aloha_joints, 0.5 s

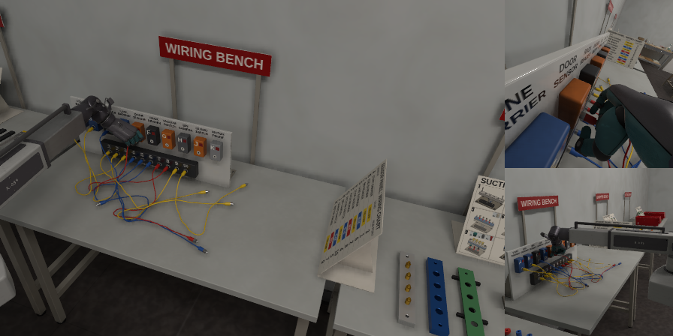R joints -22 91 200 -40 -77 107, 794 180 165, 35 11 -93, 29 -96 0, 10, tips 17 27 104, 17 68 106, 7 36 86, -8 31 77, -18 31 69. Torso joints 680. Base. Camera -71 -984 1047, 68 44 -58, 58 -81 6
[-0.392, 1.593, 0.200, -0.697, -1.352, 1.871, 0.11, 0.017, 0.027, 0.104, 0.017, 0.068, 0.106, 0.007, 0.036, 0.086, -0.008, 0.031, 0.077, -0.018, 0.031, 0.069, 0.680, 0.000, 0.000, 0.000]

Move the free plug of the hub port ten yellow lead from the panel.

[-0.398, 1.617, 0.177, -0.695, -1.375, 1.860, 0.11, 0.017, 0.027, 0.104, 0.017, 0.069, 0.105, 0.007, 0.036, 0.086, -0.009, 0.031, 0.077, -0.018, 0.032, 0.070, 0.680, 0.000, 0.000, 0.000]
